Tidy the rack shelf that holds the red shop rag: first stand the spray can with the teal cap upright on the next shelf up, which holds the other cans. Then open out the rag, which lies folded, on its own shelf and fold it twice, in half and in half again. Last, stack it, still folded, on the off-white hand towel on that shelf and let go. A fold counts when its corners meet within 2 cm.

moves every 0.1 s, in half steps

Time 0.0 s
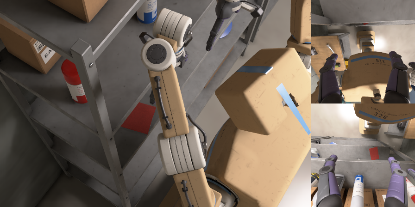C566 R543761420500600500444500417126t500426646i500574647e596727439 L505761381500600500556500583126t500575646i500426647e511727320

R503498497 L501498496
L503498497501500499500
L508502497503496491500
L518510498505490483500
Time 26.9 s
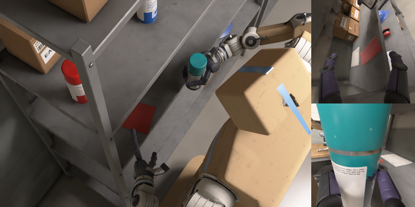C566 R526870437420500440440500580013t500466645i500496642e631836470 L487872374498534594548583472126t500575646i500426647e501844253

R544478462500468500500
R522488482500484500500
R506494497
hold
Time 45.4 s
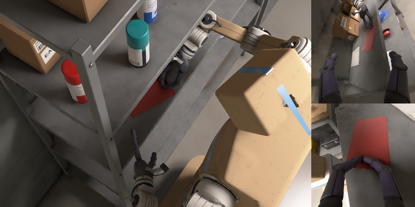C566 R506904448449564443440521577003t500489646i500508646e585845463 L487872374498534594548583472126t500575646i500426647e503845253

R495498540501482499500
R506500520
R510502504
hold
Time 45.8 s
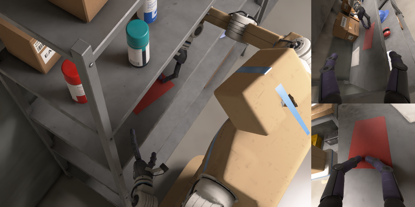C566 R505903454454564439434521572007t500489646i500513647e572834467 L486872373498533594548583472126t500575646i500426647e503845253

Ri500505502
R504494498i500504502 L502502510498498496500t500491500i500510500
R504476498 L501510531495490485500t500488500i500512500
R504464496501504499500t500490500i500513501e548528507 L501516548494482475500t500489500i500511500
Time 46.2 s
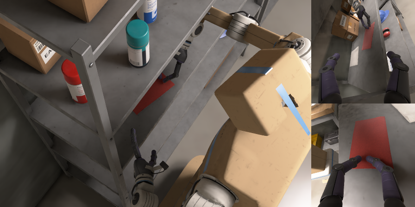C566 R505901454454565439434521572010t500489646i500516649e574835467 L486873376497535594553580472116t500567646i500435647e503848256

R507470493504516501500t500478500i500520498e576550498 L503518552492480473500t500492500i500510500
R510484490507526504500i500516498e589560485 L504516551494482475500t500494500i500511500
R510490490509534505500i500509498e589554479 L501516551492482473500t500495500i500511500
R508494488509536505500e584546475 L500518552492480471500t500494500i500511500
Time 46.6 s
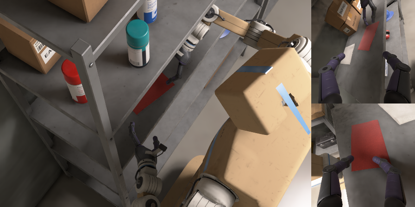C566 R506898453444568452448516584048t500468646i500533647e593846465 L486878388491541591572565477094t500557646i500447647e505857270

R505496489507536507500e570538470 L500518552494480472500t500493500i500511500
R507498487507536507500 L499518554494480472500t500492500i500511500
R507496487509536505500 L500518552492482473500t500492500i500511500
R507496487509536505500 L500520552491482472500t500492500i500510500
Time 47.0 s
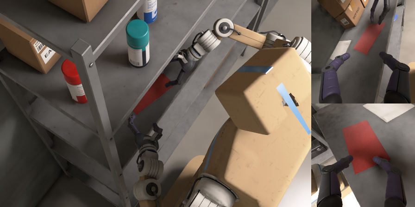C566 R507897451432568473471509595050t500467646i500533646e607854457 L486882400488548587587548486072t500548646i500460647e506862284

R505496489510536507500 L499520554492480471500t500493500i500505500
R505496489510536507500 L496522554494480472500t500492500i500504500
R504498487509536505500 L494524552492480473500t500491500
R505498489507532504500 L493526551492480473500t500497499i500509498
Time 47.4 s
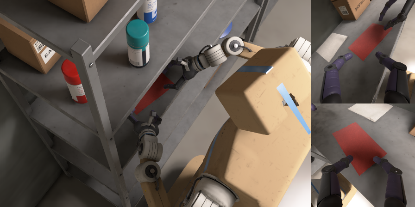C566 R507897450425566497498502600050t500467646i500533646e616861445 L485888413487555582596527497056t500538647i500466647e508865300

R505498491506518503500 L493526551494480472500t500499500i500501500
L493524551494482472500t500497500
L492524553492482473500
L494522547492482476500
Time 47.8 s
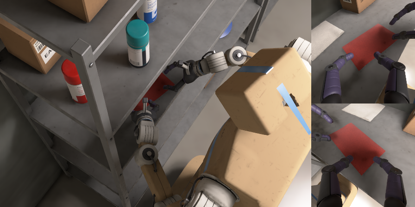C566 R508897449424565504506500600050t500467646i500533646e618862440 L483895425488562577599506510051t500535646i500468647e510863315

L499510524495490487500
L500500503498496496500
hold
hold
